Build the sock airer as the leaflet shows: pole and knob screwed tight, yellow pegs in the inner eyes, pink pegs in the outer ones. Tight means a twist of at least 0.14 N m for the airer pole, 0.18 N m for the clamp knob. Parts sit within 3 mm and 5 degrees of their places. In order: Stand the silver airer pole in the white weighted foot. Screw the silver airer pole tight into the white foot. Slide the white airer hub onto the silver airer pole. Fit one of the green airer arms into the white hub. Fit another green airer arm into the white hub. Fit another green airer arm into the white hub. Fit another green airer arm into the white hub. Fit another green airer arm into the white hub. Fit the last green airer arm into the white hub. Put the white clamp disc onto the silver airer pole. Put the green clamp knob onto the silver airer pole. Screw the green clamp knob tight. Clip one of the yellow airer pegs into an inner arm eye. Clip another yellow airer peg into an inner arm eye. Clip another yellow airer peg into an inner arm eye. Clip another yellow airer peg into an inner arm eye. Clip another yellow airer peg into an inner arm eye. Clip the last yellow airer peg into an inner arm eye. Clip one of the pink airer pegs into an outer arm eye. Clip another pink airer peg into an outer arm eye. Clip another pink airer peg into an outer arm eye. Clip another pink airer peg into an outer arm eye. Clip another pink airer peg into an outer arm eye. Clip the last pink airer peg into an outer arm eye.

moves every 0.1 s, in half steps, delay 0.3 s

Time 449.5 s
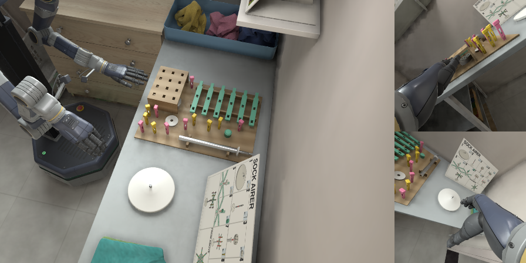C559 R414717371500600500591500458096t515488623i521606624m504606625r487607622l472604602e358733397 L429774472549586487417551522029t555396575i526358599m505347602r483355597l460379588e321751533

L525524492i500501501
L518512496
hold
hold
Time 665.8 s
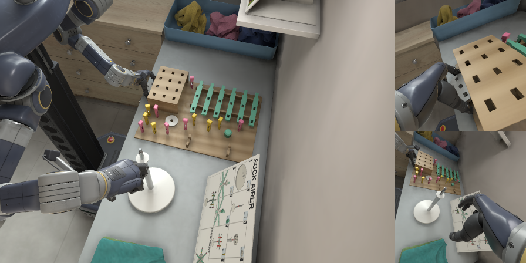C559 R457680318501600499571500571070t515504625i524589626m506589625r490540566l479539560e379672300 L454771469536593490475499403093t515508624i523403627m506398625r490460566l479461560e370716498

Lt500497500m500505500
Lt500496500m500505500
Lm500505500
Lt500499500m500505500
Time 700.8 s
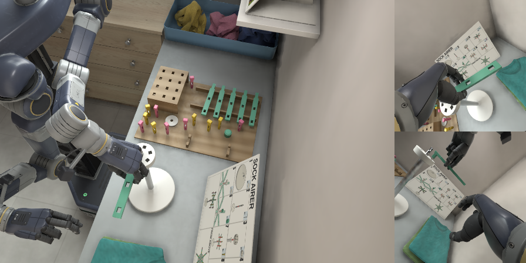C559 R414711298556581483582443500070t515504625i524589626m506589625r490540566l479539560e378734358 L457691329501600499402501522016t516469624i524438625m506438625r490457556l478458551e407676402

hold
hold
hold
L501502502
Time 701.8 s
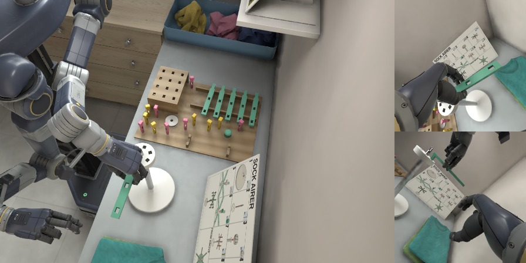C559 R414711298556581483582443500070t515504625i524589626m506589625r490540566l479539560e378734358 L456693329500600498403501524016t516469624i524438625m506438625r490457556l478458551e406678402

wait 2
L501502502
L501504502
L501506502
L499508502
L499512502
L501514502
L501514502
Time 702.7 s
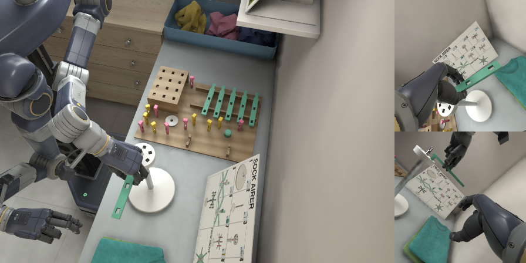C559 R414711298556581483582443500070t515504625i524589626m506589625r490540566l479539560e378734358 L457694329500600498403501524016t516469624i524438625m506438625r490457556l478458551e406679402

L499512504
L499510504
L499508502
L499508502
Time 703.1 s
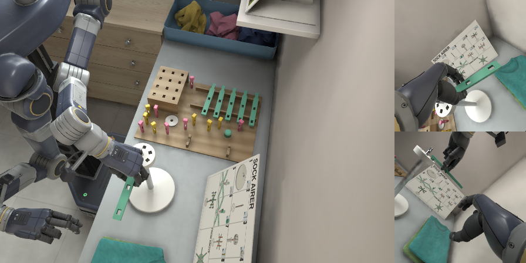C559 R414711298556581483582443500070t515504625i524589626m506589625r490540566l479539560e378734358 L457696329500600498403501524016t516469624i524438625m506438625r490457556l478458551e406680403

hold
hold
L501502504
hold
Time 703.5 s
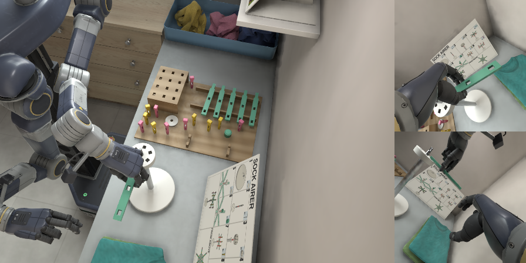C559 R414711298556581483582443500070t515504625i524589626m506589625r490540566l479539560e378734358 L457698329500600498403501524016t516469624i524438625m506438625r490457556l478458551e406682403

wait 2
L497500503499504498500
L493500504499510498500
L489502505500512500500
L491502505500510500500
L491502505500510500500
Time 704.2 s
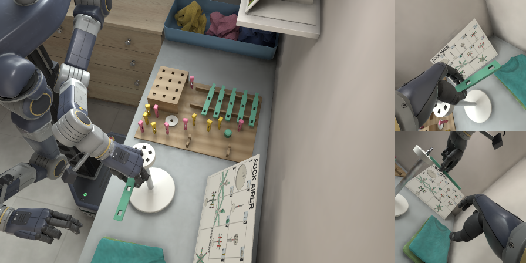C559 R414711298556581483582443500070t515504625i524589626m506589625r490540566l479539560e378734358 L457698329501600498403501526016t516469624i524438625m506438625r490457556l478458551e405682403

L492502507500512500500
L492502507500512500500
L492502507500510500500
L492502507500510500500
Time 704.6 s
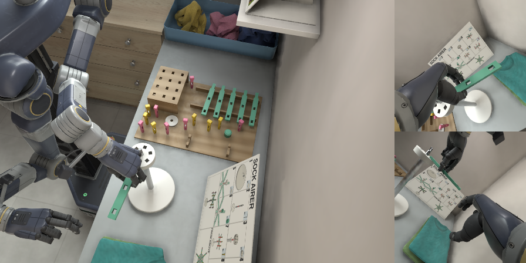C559 R414711298556581483582443500070t515504625i524589626m506589625r490540566l479539560e378734358 L455698329501600498406501534016t516469624i524438625m506438625r490457556l478458551e404685404

L493502506500510500500
L495500504
hold
hold
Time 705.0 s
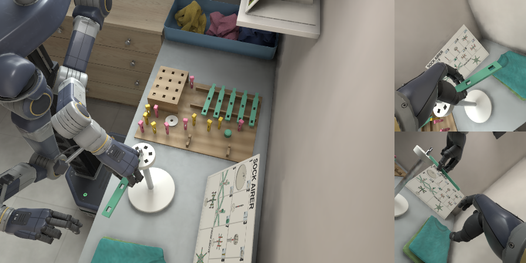C559 R414711298556581483582443500070t515504625i524589626m506589625r490540566l479539560e378734358 L453699330501600498409501542016t516469624i524438625m506438625r490457556l478458551e402687405

hold
L497500505500506500500
L493500506500512500500
L488502510500518500500
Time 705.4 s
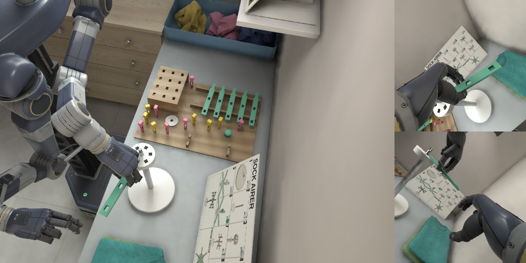C559 R414711298556581483582443500070t515504625i524589626m506589625r490540566l479539560e378734358 L452699330501600498410501544016t516469624i524438625m506438625r490457556l478458551e402687406

L485502513498522501500
L483500513500526500500
L482500516500528500500
L482502518500530500500
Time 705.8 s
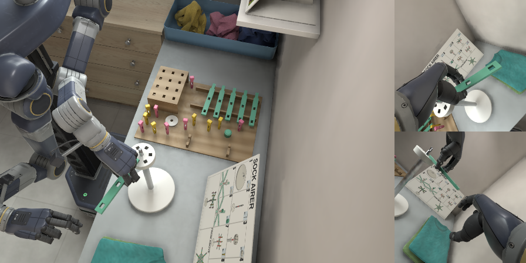C559 R414711298556581483582443500070t515504625i524589626m506589625r490540566l479539560e378734358 L450699331500600498415501553016t516469624i524438625m506438625r490457556l478458551e401689406

L483502520500530500500t501479493
L485500521500530500500
L487500520500530500500
L487502520501530502500
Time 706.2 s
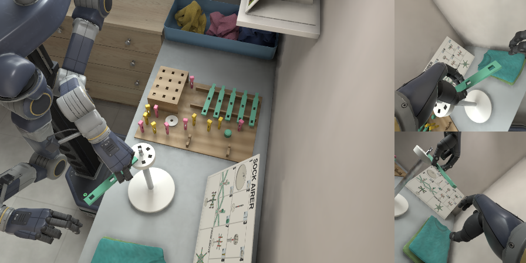C559 R414711298556581483582443500070t515504625i524589626m506589625r490540566l479539560e378734358 L447698334500600498429502570016t516469624i524438625m506438625r490457556l478458551e398693409

L488502522501530502500
L490502522500530500500
L492502523500530500500
L494502523500526500500
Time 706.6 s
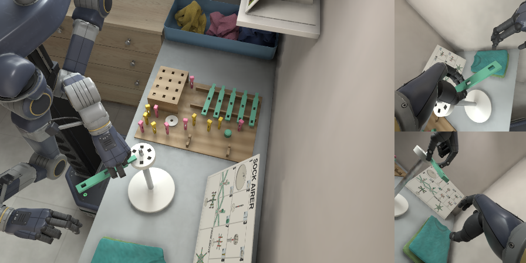C559 R414711298556581483582443500070t515504625i524589626m506589625r490540566l479539560e378734358 L443698338499600498447501585016t515469624i524438625m506438625r490457556l478458551e398697411

L495502520500524500500
L496502516501518502500
L498502513501512502500
L498502509500508500500
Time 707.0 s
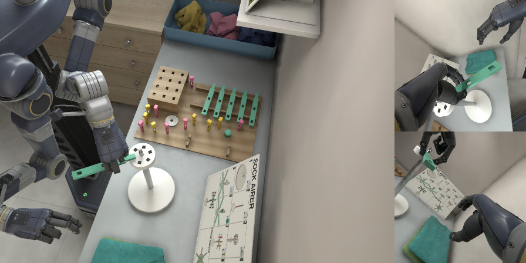C559 R414711298556581483582443500070t515504625i524589626m506589625r490540566l479539560e378734358 L441698343500600498467502594016t515469624i524438625m506438625r490457556l478458551e398699412

hold
hold
Lt501484495i499508498m500508497
Lt500495499i500503499m500503499
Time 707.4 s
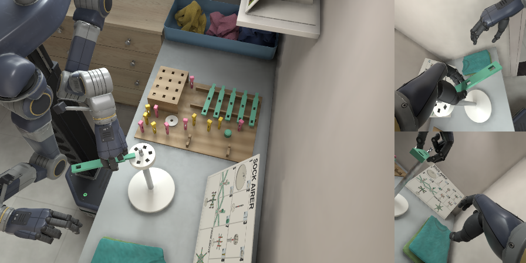C559 R414711298556581483582443500070t515504625i524589626m506589625r490540566l479539560e378734358 L441698345499600498475501597016t515469624i524438625m506438625r490457556l478458551e399700412

Lt500501500i500499500m500499500
Lt500502500i500498500m500498500
Lt500503500i500497500m500497500
Lt500504500i500496500m500496500
Lt500506500i500493500m500493500r500502504l500501504
Lr500501504l500501503
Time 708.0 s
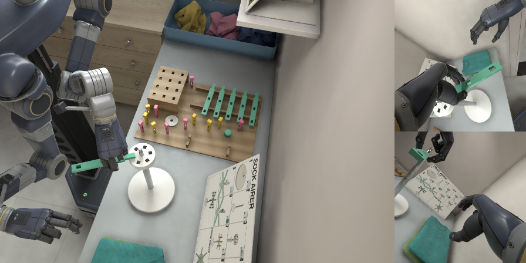C559 R414711298556581483582443500070t515504625i524589626m506589625r490540566l479539560e378734358 L441698345499600498475501597020t516471624i524436626m507436626r490457556l478458551e399700412

Lr500502507l501502506
Lr500501504l500500503
Lr500500503l500500503
Lr500500502l500500502
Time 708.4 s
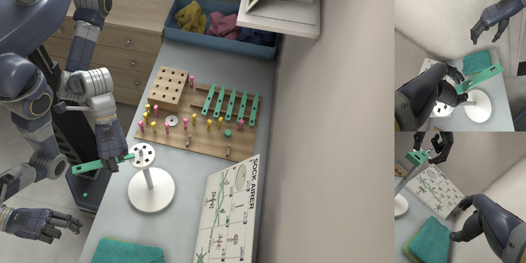C559 R414711298556581483582443500070t515504625i524589626m506589625r490540566l479539560e378734358 L441698345499600498475501597032t515477624i524430626m507430626r490458559l478459553e399700412

Lr500500502
Lr500500502
Lr500500502l501500501
hold
Lr500501501
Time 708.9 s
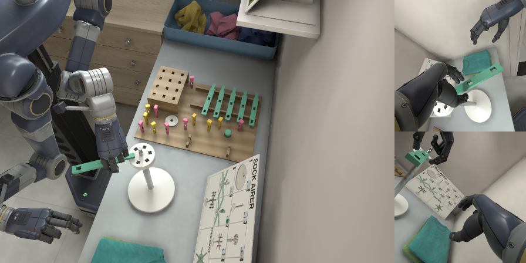C559 R414711298556581483582443500070t515504625i524589626m506589625r490540566l479539560e378734358 L441698345499600498475501597035t515478624i524429626m507429626r490459565l478460558e399700412

Ll500501501
L499504502
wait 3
L501488504
L504474507
L515458516500498500500e506470484
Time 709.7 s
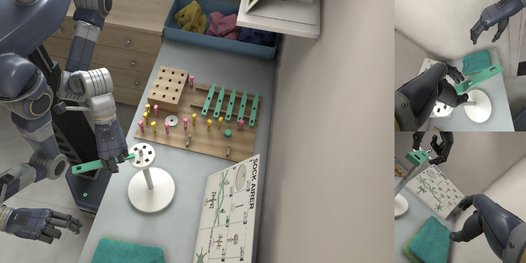C559 R414711298556581483582443500070t515504625i524589626m506589625r490540566l479539560e378734358 L441699345499600498475501597035t515478624i524429626m507429626r490460566l479461560e399700412

L525448530500496500500
L539454549500492500500
L553466566500484500500
L559482574500478500500
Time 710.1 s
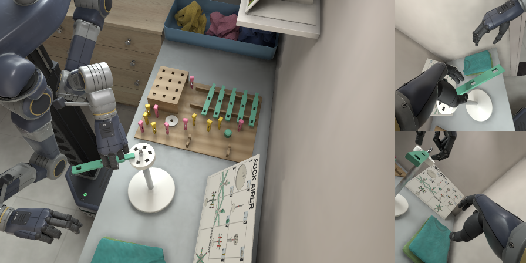C559 R414711298556581483582443500070t515504625i524589626m506589625r490540566l479539560e378734358 L442693346499600499474501597035t515478624i524429626m507429626r490460566l479461560e400696410

L560494576502474499500e518500497
L560500576502470499500e496488495
L558502577502468499500e481474491
L558506577502468499500e478466490
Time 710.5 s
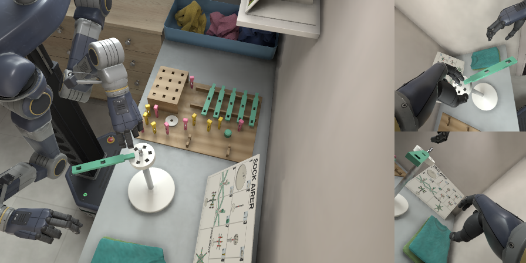C559 R414711298556581483582443500070t515504625i524589626m506589625r490540566l479539560e379734358 L453685359499600498464502593035t515478624i524429626m507429626r490460566l479461560e405694408

L558508577502470499500e482464489
L560508576502470499500e492462488
L562508576502470499500e507468488
L562506576502468499500
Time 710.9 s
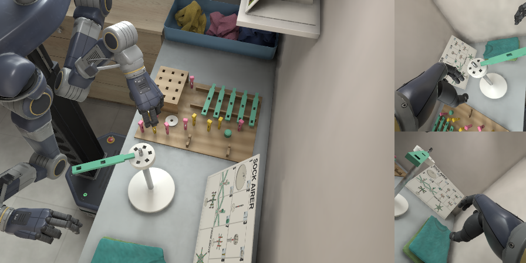C559 R414711298556581483582443500070t515504625i524589626m506589625r490540566l479539560e378734358 L466685375499600498443501582035t515478624i524429626m507429626r490460566l479461560e402689406

L560508578502468499500
L560512578502470499500e544500495
L558520577502472499500
L552532572502476499500
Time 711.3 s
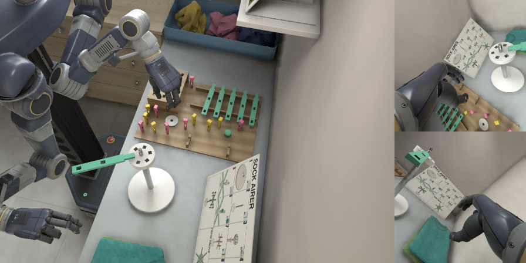C559 R414711298556581483582443500070t515504625i524589626m506589625r490540566l479539560e378734358 L479686392499600499426500567035t515478624i524429626m507429626r490460566l479461560e404683404

L547546568502482499500
L539558564499486498500e526528509
L534566561499488498500
L530568560500488500500
